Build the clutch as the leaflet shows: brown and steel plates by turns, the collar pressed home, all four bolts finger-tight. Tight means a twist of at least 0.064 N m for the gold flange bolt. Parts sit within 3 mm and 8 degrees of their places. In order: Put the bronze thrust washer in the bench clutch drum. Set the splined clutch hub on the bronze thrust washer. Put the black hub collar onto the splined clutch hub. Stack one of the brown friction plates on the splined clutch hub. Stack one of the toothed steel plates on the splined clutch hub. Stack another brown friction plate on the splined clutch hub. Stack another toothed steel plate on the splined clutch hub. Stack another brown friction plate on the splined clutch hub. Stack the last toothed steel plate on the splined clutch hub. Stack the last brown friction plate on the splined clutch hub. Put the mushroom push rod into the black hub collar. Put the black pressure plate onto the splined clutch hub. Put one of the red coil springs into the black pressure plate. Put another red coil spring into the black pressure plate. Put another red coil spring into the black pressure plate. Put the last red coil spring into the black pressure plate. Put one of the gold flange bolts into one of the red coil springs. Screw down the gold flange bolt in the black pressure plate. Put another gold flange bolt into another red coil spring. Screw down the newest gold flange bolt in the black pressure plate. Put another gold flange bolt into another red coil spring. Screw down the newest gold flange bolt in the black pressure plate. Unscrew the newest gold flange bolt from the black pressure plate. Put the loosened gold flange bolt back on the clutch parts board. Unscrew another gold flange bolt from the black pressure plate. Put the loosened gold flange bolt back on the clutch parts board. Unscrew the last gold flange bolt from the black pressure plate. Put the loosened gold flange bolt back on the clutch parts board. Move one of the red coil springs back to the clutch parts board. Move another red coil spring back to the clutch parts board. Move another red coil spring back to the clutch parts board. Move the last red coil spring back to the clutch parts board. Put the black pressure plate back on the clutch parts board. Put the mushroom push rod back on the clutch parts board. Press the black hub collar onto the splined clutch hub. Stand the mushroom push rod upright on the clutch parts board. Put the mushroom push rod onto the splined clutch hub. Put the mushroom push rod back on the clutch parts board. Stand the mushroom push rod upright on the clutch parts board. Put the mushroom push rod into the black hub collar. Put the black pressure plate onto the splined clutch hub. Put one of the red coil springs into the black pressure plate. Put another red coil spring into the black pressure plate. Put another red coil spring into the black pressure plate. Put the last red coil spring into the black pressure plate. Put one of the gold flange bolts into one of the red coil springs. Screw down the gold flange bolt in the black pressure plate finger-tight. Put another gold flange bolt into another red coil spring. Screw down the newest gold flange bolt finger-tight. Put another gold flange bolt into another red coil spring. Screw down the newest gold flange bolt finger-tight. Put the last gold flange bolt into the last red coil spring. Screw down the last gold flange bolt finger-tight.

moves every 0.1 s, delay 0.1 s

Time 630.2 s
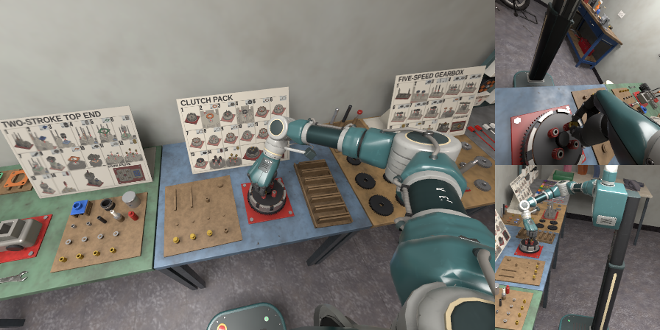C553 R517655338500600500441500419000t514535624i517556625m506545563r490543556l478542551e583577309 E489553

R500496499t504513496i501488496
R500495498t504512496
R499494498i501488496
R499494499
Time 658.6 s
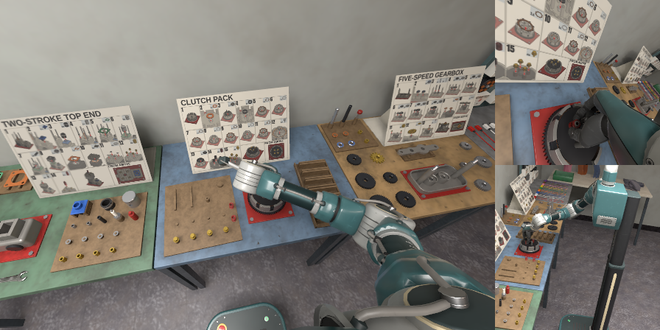C553 R516661348500600500558500582005t515532625i516559626m506544572r490540564l479539557e576613289 E489553

R500493498
R499491499m500500497r500501497l500501498
R499490499
R499490499
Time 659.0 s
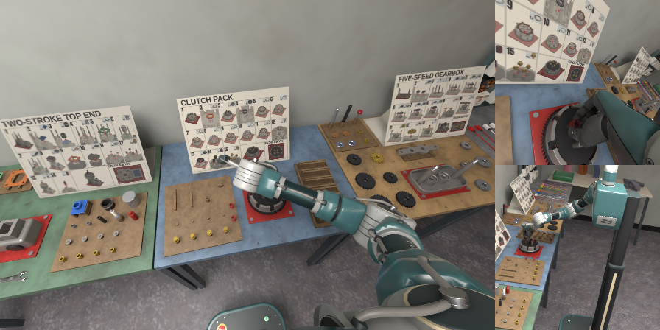C553 R516658348500600500558500582005t515533625i516560626m506544569r491541560l479540555e576613289 E489553

R500489499
R500488499
R498489499
R490495499
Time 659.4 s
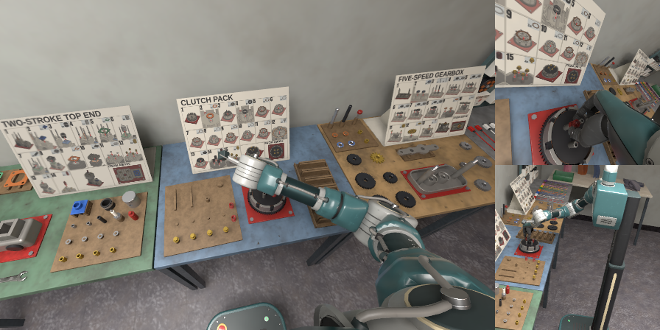C553 R516654348500600500558500582005t515533625i515560626m506544568r491541560l479540555e576612290 E489553

R481501499e485502508
R472506499500500499500
R465510499
R461516498
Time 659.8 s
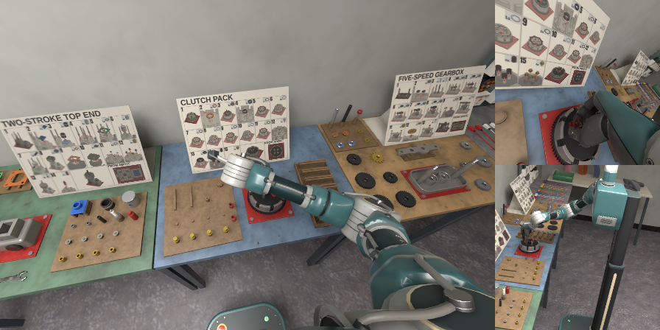C553 R505656348500600500558500582005t515533625i516560626m506544568r491541560l479540555e566614293 E489553

R461520498
R464523498
R468525499t499507498m500500499e470505500
R476525499e477503499
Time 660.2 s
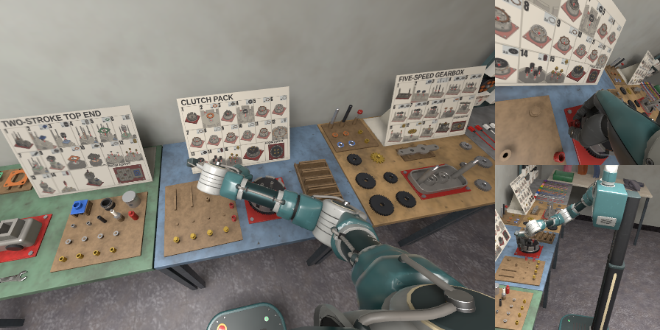C553 R492664348501600500558500581005t515533625i516560626m506544568r491541560l479540555e555617294 E489553

R484521499e484503498
R492513498
hold
hold
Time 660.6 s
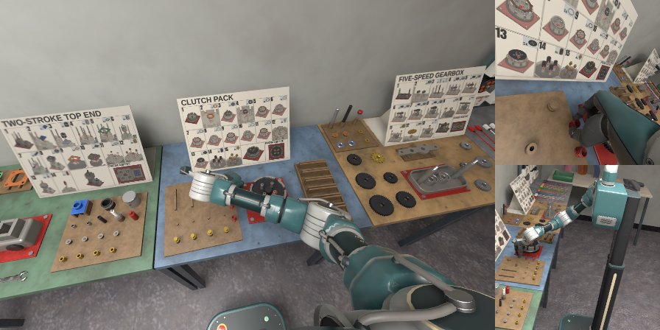C553 R486672348501600500558500581005t514532625i516560626m506545568r491541560l479540555e547619293 E489553

hold
R500500500
R499503500501500501500
R499504500502500501500
R499505499502500501500
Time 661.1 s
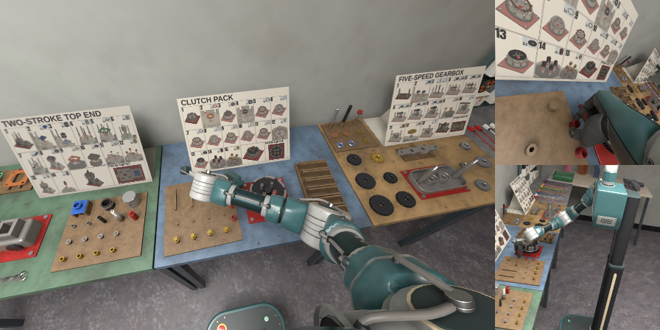C553 R486673348500600501558500581005t514532625i516560626m506545568r491541560l479540555e547619293 E489553

R499505499
R499505499
R499503499
R500499499
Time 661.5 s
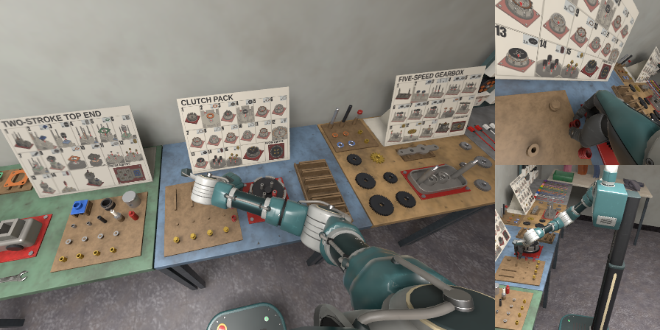C553 R486675348499600502558499581005t514532625i516559626m506545568r491541560l479540555e547619292 E489553

hold
Rt502507499
R499500499
hold
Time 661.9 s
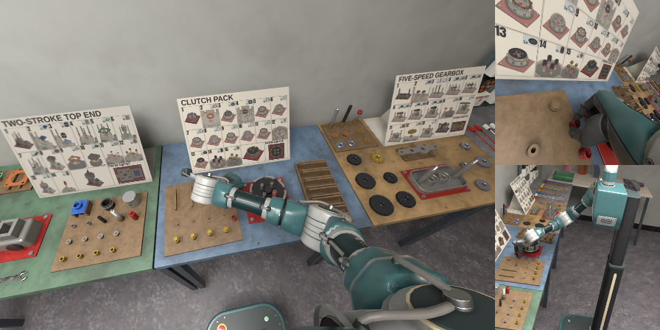C553 R486675348499600502558499581005t514532625i516559626m506545568r491541560l479540555e548619292 E489553

hold
Rt501505499i501495499
Rt500502500i500499500
R499499499t500499500i500501500
Rt500499500i500501500
Rt500498500i500502500
Rt500497500i499502500
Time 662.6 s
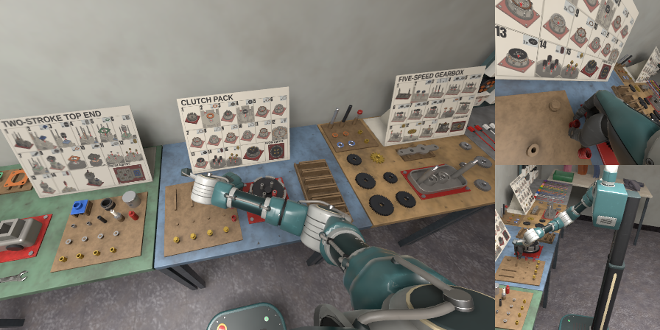C553 R486675348499600502558499581007t514531625i516561626m506545568r491541560l479540555e547619292 E489553

Rt500495499i499506499m500500501r500500501l500500501
Rm500500502r500499503l500499502
Rt501498499m500500502r500498503l500499504
Rm500500502r500499503l501499503
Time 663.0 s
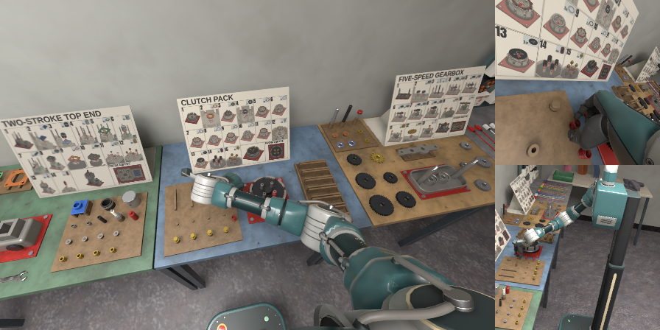C553 R486675348499600502558499581013t514527625i515565626m506545569r491541561l478540555e547619292 E489553

Rm500500502
R500499499m500500502r500500502l500500501
R500497499m500500502l500500501
R500492498m500500502
